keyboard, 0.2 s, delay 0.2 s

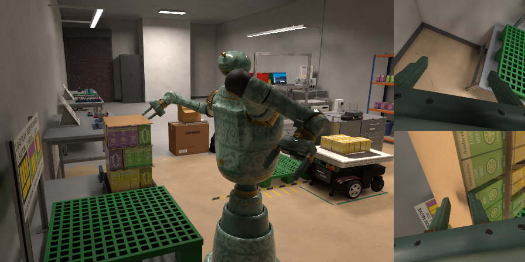R -331 323 1865, -77 57 -30, 52 82 22, 34. L 265 323 877, -63 66 -42, -55 0 83, 110. Base. Camera 838, 0 22 98, 100 0 0

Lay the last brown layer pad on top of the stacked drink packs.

-
